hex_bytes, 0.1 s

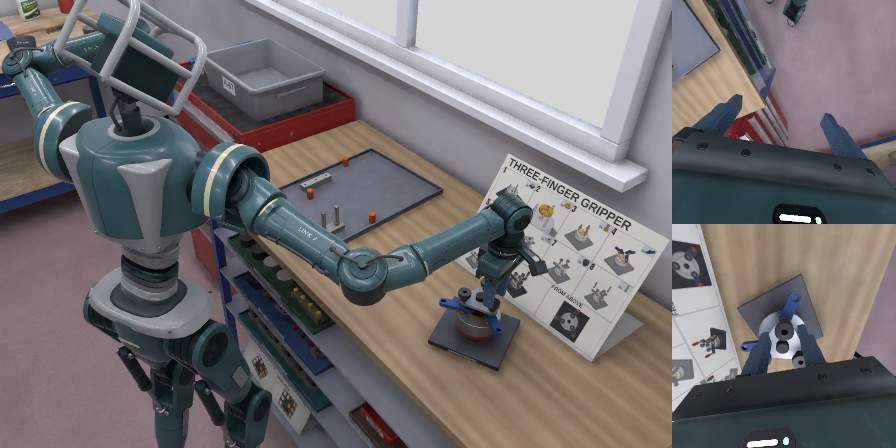R 319 876 923, 0 100 0, -68 0 -74, 38. L -494 726 1478, 0 100 0, -100 0 3, 110. Base. Camera 1023, -1 60 80, 100 1 0

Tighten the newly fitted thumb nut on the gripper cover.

8017FE809800800800A6A800800800800800800000800800800
